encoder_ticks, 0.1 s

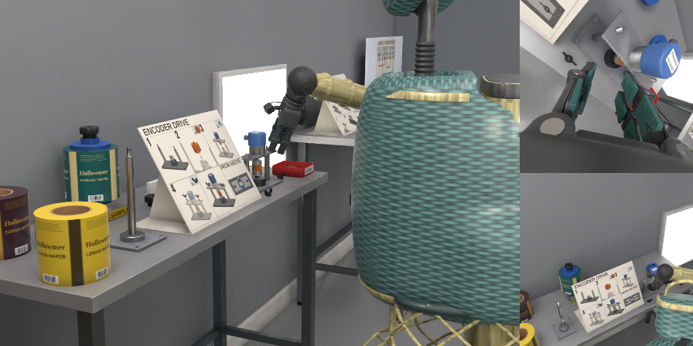R joints 130 95 71 142 71 103 24, 490 -498 163, 40 -35 -85, 20 -87 45, 40. Torso joints 577. Camera 16 1579 519, 24 -95 -21, -97 -25 0
3522,3129,2852,3658,2861,3216,2319,40,577

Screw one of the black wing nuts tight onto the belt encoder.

3504,3109,2826,3602,2973,3186,2065,40,577
